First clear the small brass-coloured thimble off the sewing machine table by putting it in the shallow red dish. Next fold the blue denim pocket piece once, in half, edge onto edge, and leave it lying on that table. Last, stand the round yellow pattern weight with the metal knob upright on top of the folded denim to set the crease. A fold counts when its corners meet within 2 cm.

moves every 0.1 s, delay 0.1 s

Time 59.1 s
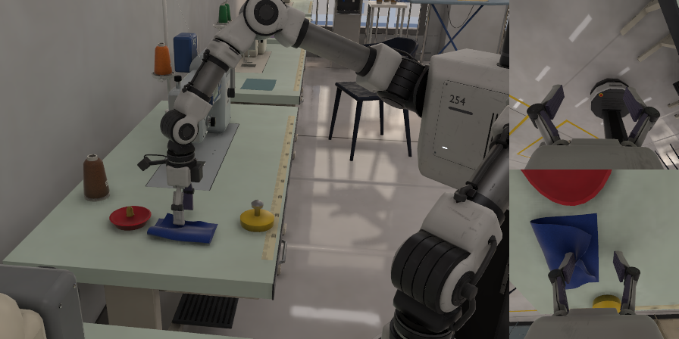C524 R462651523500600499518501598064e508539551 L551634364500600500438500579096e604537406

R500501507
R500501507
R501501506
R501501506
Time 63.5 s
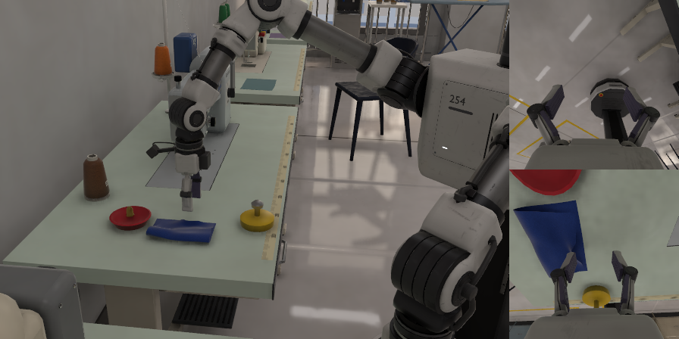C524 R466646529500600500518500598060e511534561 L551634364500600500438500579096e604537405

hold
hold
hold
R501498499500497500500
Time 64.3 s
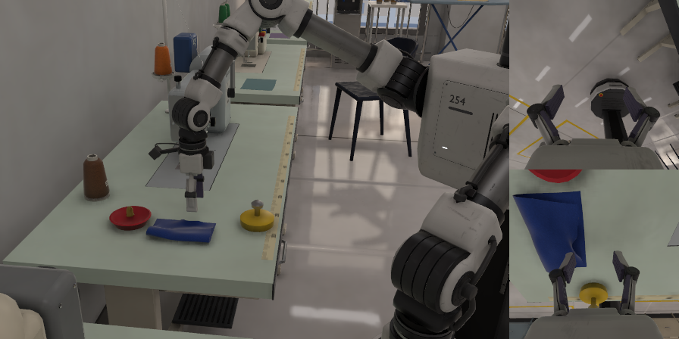C524 R468646528501600500510500600064e512533561 L551634364500600500438500579096e604537405

R500499498500489501495
R501499497500488500500
R501499497500487500500
R500500497500486500500
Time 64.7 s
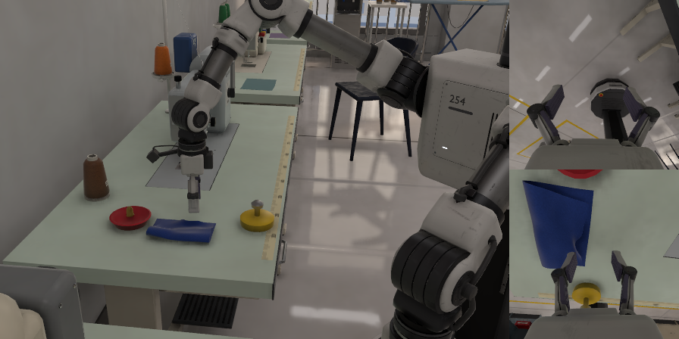C524 R468646527501600500492500600059e511533560 L551634364500600500438500579096e604537406

R500500496500485500500
R500500496500485500500
R500499496500484501503
R500499497500483501503
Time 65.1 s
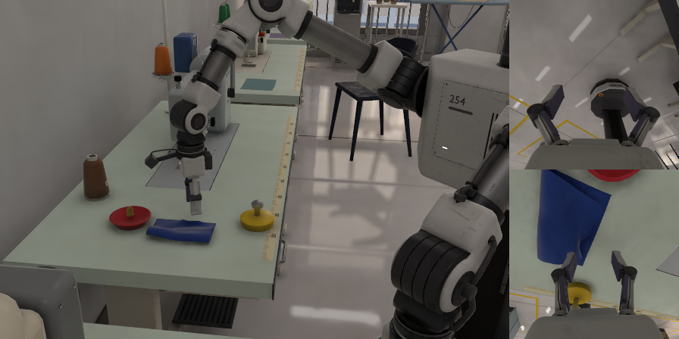C524 R467646525501600500470500596059e511534557 L551634364500600500438500579096e604537406

R500500497500482500495
R500500496500482500500
R500500496500482500500
R500500496500482500500
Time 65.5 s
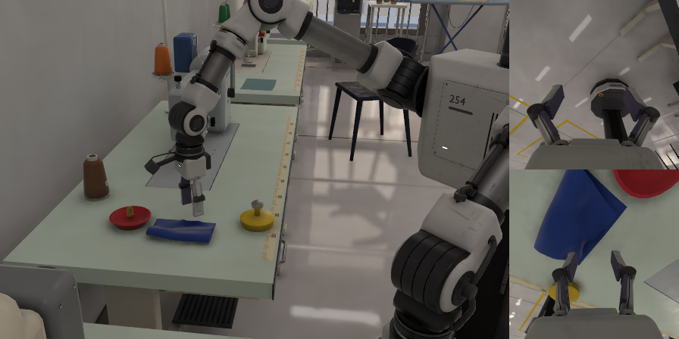C524 R467647524500600500446500584057e511534555 L551634364500600500438500579096e604537406

R500500497500482501500
R500500497500482501500
R500501497500483500500
R499501497500483500500
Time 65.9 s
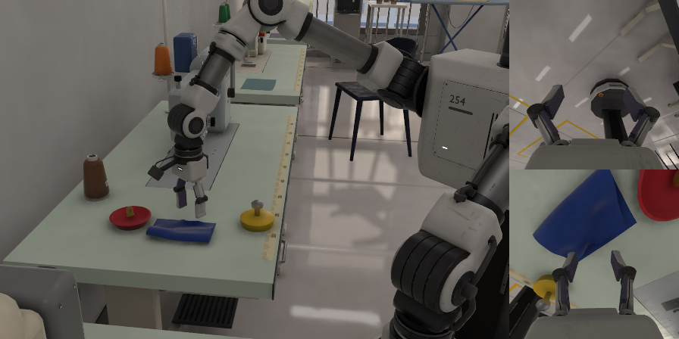C524 R466647522500600500425500566057e511534553 L551634364500600500438500579096e604537406

R499501497500483500503
R499501497500484500500
R499501497500485500496
R499501497500486500500
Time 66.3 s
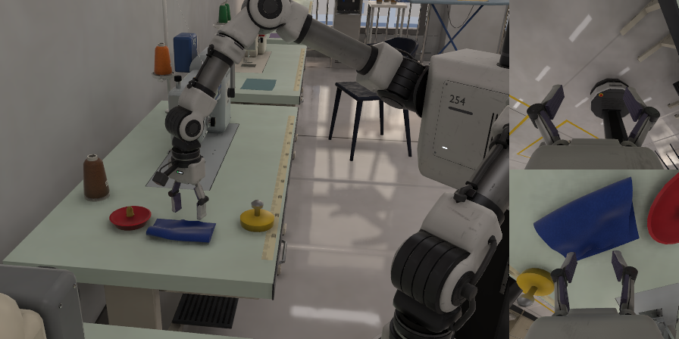C524 R465649521500600501411500546060e510536550 L551634364500600500438500579096e604537406

R500501498500487501500
R501503498500488501500
R501504498500488500500
R500505499500490500500
